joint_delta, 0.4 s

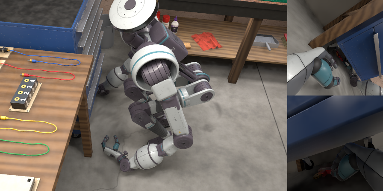R joints 34 30 -17 57 18 51 62, 598 -396 42, 70 59 -40, 70 -50 51, 3, tips 22 42 153, 29 56 149, 5 74 154. L joints 20 13 -10 78 119 -59 -37, 372 37 82, -17 -99 -1, -97 16 17, 34, tips 21 -31 153, 30 -85 155, 6 -85 155. Torso joints 30. Base. Camera 506 1203 1734, -20 -67 -72, -98 21 7

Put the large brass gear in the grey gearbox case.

R503514478500486507517497t495519493i500500500m502482491 B500500500
